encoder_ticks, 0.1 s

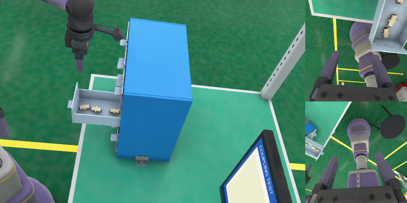R joints 108 6 -74 63 -82 113 -119, 378 4 520, 0 0 -100, 0 -100 0, 68. L joints -49 45 56 134 68 -106 49, 136 360 294, 0 0 -100, 71 -71 0, 60. Torso joints 540. Camera 677 -19 939, -37 52 -77, 69 71 14
3282,2116,1203,2763,1116,3333,693,68,1490,2559,2687,3570,2817,842,2601,60,540

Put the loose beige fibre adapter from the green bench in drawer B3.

done
